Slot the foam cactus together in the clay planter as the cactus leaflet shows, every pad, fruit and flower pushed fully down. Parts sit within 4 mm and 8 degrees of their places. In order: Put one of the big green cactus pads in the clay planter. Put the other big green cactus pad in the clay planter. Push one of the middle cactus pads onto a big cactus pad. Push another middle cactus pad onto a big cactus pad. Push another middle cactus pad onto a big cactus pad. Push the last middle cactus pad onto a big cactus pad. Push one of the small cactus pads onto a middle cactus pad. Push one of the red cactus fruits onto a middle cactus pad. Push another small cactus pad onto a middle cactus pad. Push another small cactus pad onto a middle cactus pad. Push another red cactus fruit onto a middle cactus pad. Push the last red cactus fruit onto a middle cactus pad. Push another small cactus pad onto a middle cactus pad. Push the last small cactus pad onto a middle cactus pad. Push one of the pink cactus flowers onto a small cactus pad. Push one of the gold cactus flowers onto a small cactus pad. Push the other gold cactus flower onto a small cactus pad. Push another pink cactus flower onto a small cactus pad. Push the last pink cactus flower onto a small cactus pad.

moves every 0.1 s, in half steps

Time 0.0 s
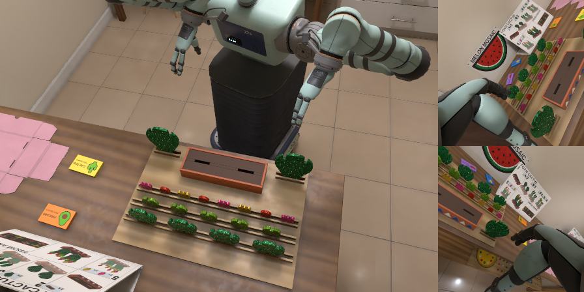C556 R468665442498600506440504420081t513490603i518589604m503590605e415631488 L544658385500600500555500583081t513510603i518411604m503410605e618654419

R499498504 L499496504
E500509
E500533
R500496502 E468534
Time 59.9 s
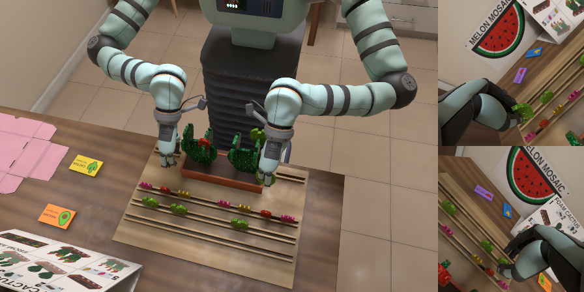C556 R458679364502599512472512405020t512523604i518556605m504556606e413645434 L518675351500600503527497596005t513470604i518454605m503451605e596646388

R403558451501502498500 L485440569496500501500
R414570456501500498500 L488448566496500501500
R427580463 L489458562498500501500
R447580474500500500500 L489470555498500501500
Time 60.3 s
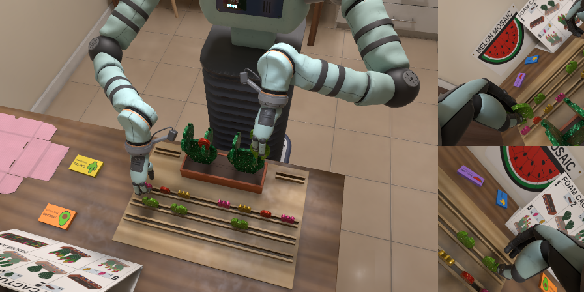C556 R440696355504599514472514405021t512523604i518556605m504556606e411649438 L515664364499600500527500596004t513470604i518454605m503451605e594641385

R466576485 L491480546
R483562492 L493494533
R496544499498500499500 L497508518
R501524502 L500510508
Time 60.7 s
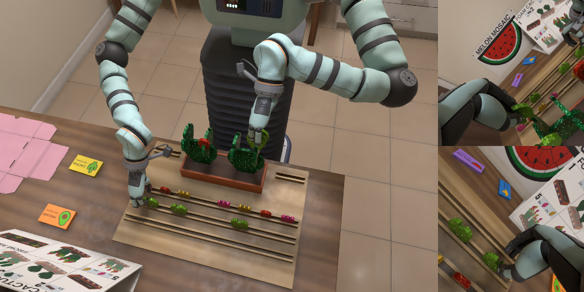C556 R436709353504599514472515405021t512523604i518556605m504556606e414654439 L514665370499600500527501596004t513470604i518454605m503451605e592639384

R502506501 L501502504
hold
hold
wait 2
R501508502 L501500502501494502500
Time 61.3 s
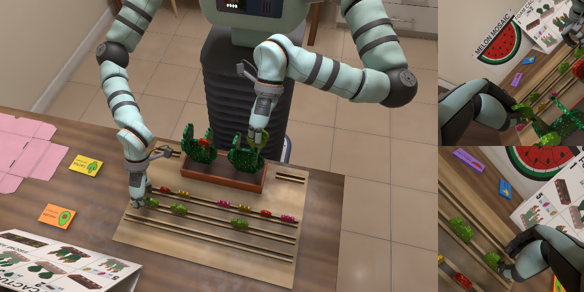C556 R437709353504599514472514405021t512523604i518556605m504556606e415654439 L514665370499600500527500596004t513470604i518454605m503451605e592640384

R501520502 L502502501503486503500
R501524502 L502502501505486503500
R501524504t500503500i500497500m500497500 L501504502504490501500
R501518504t500505500i500494500m500494500 L501508502
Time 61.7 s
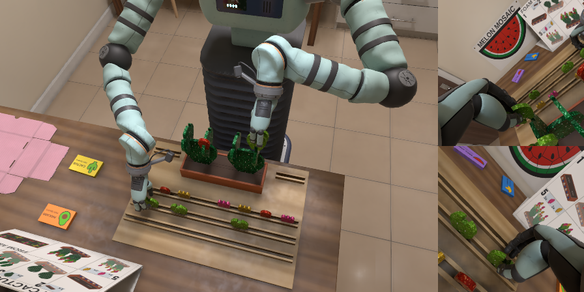C556 R437715353504599514472514405020t512523604i518556605m504556606e417656439 L514666370498600503518498598004t513470604i518454605m503451605e591639383

R501510502 L501512502500498500500
R501504502t500504500i500494500m500494500 L501514502
Rt500504500 L501514502
Rt500501499i500498499m500499499 L501512502
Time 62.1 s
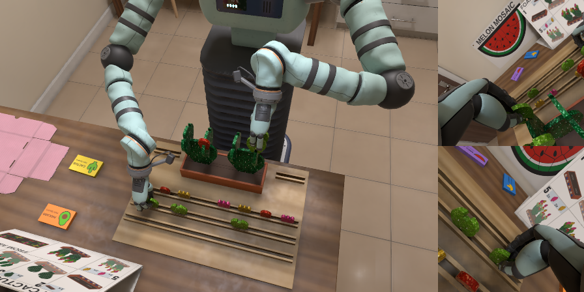C556 R437717353504599514472514405008t512528604i518549606m504549606e417657439 L514670370498600503517498599004t513470604i518454605m503451605e592642384

R501498502t501504499i500496499m500498499 L501510502
Ri500497499 L501512502
L501516502
L500512500t502497499m500501500
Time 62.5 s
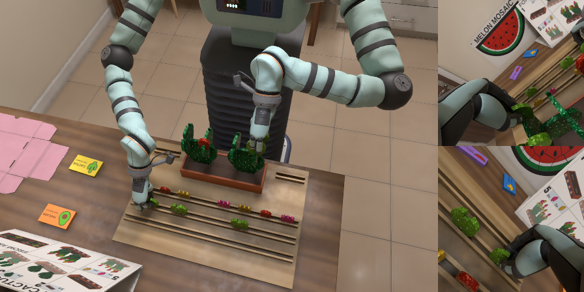C556 R437717353504599514472514405005t513530604i518547605m504548605e417657439 L514673370498600503517498599004t513470604i518454605m503451605e592644386

Rt500503499 L500508500
hold
hold
hold
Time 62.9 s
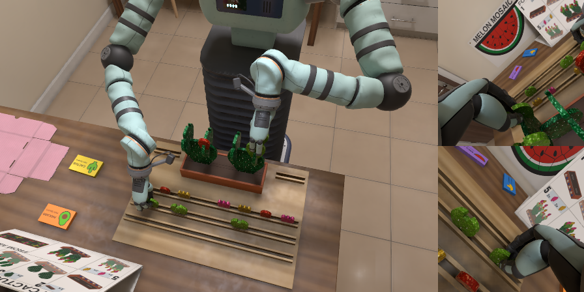C556 R437717353504599514472514405005t513530604i518547605m504548605e417657439 L514675369498600503517498599004t514470604i518454605m503452605e592645386

hold
hold
hold
R501474502 L501496504t500498500i500502500
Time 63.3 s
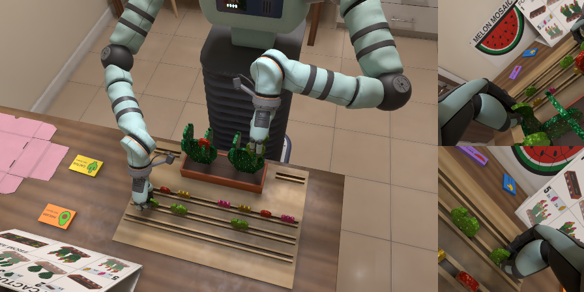C556 R437717353504599514472514405005t513530604i518547605m504548605e417657439 L514675369498600503517498599004t514470604i518454605m503452605e592645386

R503448503 L501494504t500499500i500501500
R504424505 Lt500501500i500499500m500499500
R506406507 L501496502t500502500i500498500m500498500
R517392514 L501496502t500502500i500498500m500497500
